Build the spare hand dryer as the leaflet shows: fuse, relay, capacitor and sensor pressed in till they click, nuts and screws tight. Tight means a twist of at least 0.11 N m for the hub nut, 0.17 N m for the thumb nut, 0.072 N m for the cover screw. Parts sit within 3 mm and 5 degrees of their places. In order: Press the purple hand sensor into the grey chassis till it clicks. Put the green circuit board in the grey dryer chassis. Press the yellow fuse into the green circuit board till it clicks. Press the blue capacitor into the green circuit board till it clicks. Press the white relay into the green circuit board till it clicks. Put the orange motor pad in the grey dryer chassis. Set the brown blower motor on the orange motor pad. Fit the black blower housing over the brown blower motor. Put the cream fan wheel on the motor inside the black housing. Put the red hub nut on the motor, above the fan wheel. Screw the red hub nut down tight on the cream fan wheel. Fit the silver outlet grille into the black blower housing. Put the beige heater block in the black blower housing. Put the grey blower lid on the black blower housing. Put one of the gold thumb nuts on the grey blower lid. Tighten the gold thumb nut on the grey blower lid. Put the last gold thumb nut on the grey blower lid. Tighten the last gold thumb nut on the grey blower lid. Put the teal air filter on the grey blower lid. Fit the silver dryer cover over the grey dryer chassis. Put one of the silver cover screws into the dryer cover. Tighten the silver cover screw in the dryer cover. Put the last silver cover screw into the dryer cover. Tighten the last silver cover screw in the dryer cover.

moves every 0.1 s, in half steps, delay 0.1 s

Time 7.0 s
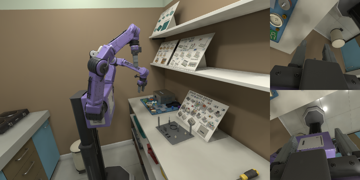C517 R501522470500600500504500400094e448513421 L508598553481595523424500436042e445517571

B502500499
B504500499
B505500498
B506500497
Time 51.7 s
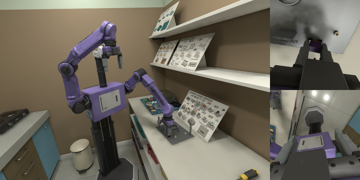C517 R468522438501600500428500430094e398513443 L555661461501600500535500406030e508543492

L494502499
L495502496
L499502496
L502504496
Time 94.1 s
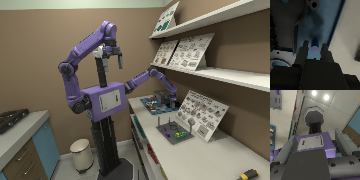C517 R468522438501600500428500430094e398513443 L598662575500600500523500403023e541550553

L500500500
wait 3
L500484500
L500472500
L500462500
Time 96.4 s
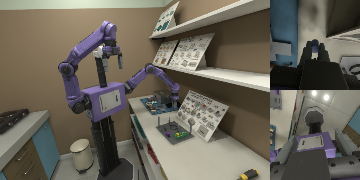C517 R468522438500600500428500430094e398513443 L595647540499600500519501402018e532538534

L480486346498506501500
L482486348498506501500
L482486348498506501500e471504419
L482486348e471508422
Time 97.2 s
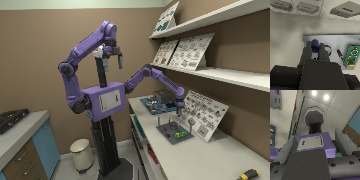C517 R468522438500600500428500430094e398513443 L590643496499600500514501401018e523539510

L482488348498506501500
L482492352
L484502358498504501500
L485524377498504501500
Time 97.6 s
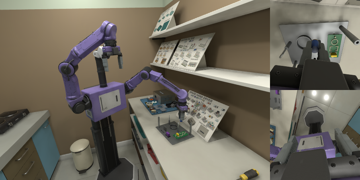C517 R468522438501600500428500430094e398513443 L587642474498600500511501401018e521544502

L487546401498504501500
L492558431
L496554456
L498538477
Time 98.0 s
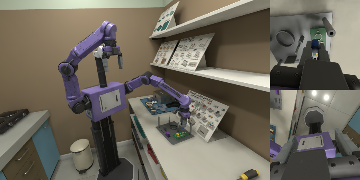C517 R468522438501600500428500430094e398513443 L586649460498600500510500400018e523554496

hold
hold
hold
hold
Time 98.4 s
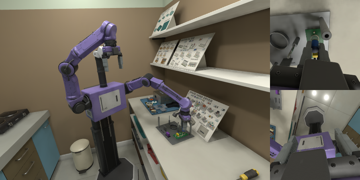C517 R468522438501600500428500430094e398513443 L585652459498600500510500400018e523555495

hold
L501512502
L501522502
L501530502
L500530500
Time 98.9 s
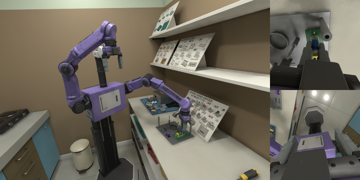C517 R468522438501600500428500430094e398513443 L585653459498600500510500400018e524557495

L500528500
L500524500
hold
L497514500
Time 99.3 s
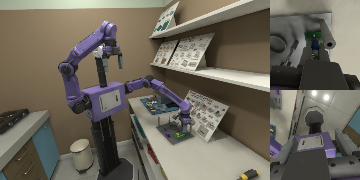C517 R468522438501600500428500430094e398513443 L586657459498600500510500400018e524559495

hold
L499512498501500502500
hold
hold
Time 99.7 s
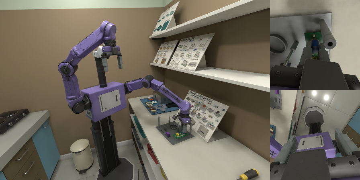C517 R468522438501600500428500430094e398513443 L586657459499600500510500400018e524559495

L500508500
L500504500
L500500500
L500496500
hold
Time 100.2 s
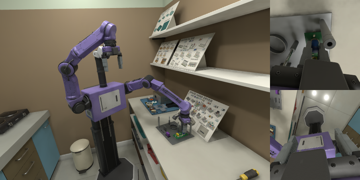C517 R468522438501600500428500430094e398513443 L586657459499600500510501400018e524559495

hold
hold
L497496500
hold
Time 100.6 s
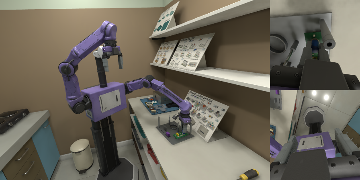C517 R468522438501600500428500430094e398513443 L586657459498600500510500400018e524558495

hold
L500500500
L500502500500500500515
L498502501500500500514
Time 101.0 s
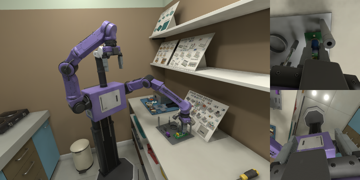C517 R468522438500600500428500430094e398513443 L586657459498600500510500400018e524558495

hold
L500502500
hold
hold
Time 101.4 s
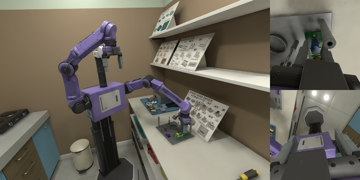C517 R468522438501600500428500430094e398513443 L586657459498600500510500400032e524558495

hold
L498472501
L499446506
L500418517
L501410536e478436521
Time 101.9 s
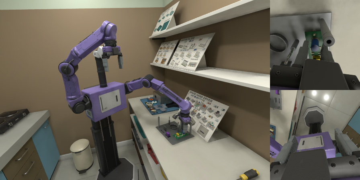C517 R468522438500600500428500430094e398513443 L586653459499600500510500400032e523554496

L502424568
L503446599500498500505
L504470628
L503484644
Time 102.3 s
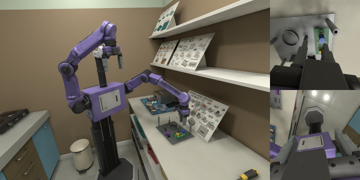C517 R468522438501600500428500430094e398513443 L586641470499600500510500400037e520544501

L501492652
L498494654501498502500
L495494654
L494494655
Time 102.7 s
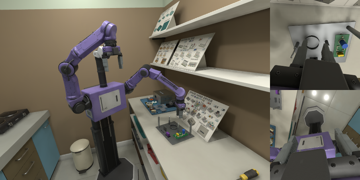C517 R468522438501600500428500430094e398513443 L586640496499600500511500401037e521536512

L491494655500498500500
L489494656e501468566
L486494655502496499500e499470567
L484494655e499474567
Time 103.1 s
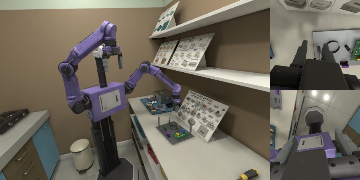C517 R468522438501600500428500430094e398513443 L585639516499600499512499401037e521530523

L481494654e500478572
L480494653500498500505
L478494654
L475494654500498500500
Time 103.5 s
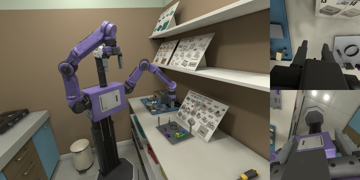C517 R468522438501600500428500430094e398513443 L582638540499600499513500401042e521526535

L472494653
L470494653503498500500
L466494651503498500500e499500550
L464494652503496500503e507506530
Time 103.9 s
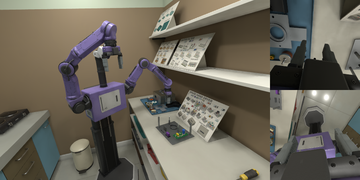C517 R468522438501600500428500430094e398513443 L578637564499600499514499401042e520525546

L463494650e514512517
L463494650502498499495e520516520
L460494650502498499500e525522521
L457494649e527526530
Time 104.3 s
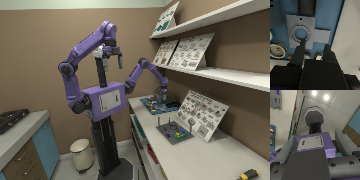C517 R468522438501600500428500430094e398513443 L573636587499600499515500401040e522527550

L454496649e529530536
L453496650502498499500e525532548
L451500647e527538555
L448504646e528544559
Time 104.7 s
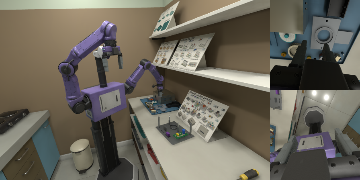C517 R468522438501600500428500430094e398513443 L566636610500600499516500401040e526532557

L447512645501498502500e530554565
L444522644e530564569
L441530641502498499500e525570578
L440536639502498499500e521578581
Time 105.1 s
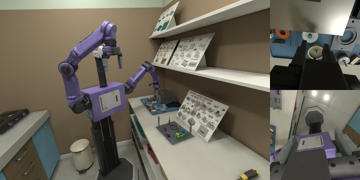C517 R468522438501600500428500430094e398513443 L558638632499600499517499401040e531541568

L439538638502496499500e517586582
L438540636e511596583
L438538629e504602581
L441536619e496604577
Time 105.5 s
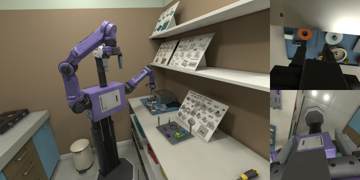C517 R468522438501600500428500430094e398513443 L547644655500600499519499402040e533555581

L451530597e493592562
L463522571
L479514542
hold
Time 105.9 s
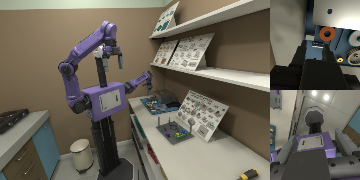C517 R468522438501600500428500430094e398513443 L541648668499600499519499402040e531567589

hold
hold
hold
hold
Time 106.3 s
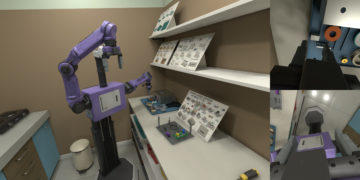C517 R468522438501600500428500430094e398513443 L540648669500600500519500402040e531568590

L498522501502498499500
L497544500
L497566500
L499572498500498500500
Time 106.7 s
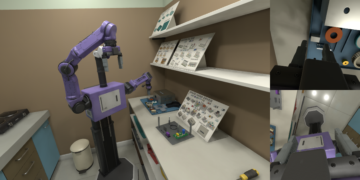C517 R468522438501600500428500430094e398513443 L540653669500600500520500402040e531570591

L500566500
L500554500
L499534498
L499518498
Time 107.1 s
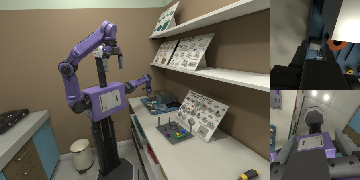C517 R468522438501600500428500430094e398513443 L540663669500600500520500402040e530574593

hold
L500502500500500500460
hold
hold
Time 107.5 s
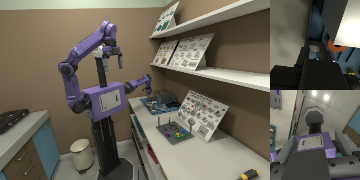C517 R468522438501600500428500430094e398513443 L540663669500600500520500402026e530575593

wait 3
L500484500
L499468498
L500448500
L499438498
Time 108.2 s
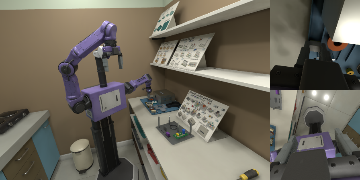C517 R468522438500600500428500430094e398513443 L540660669500600500520500402026e530573592

L497444500
L499456498
L498474501
hold
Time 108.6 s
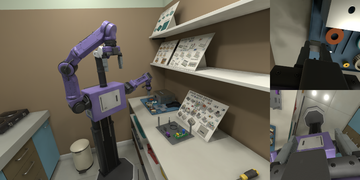C517 R468522438501600500428500430094e398513443 L540652669500600500520500402026e531569591

L500496500
hold
hold
L505496472
L511492443500498500500
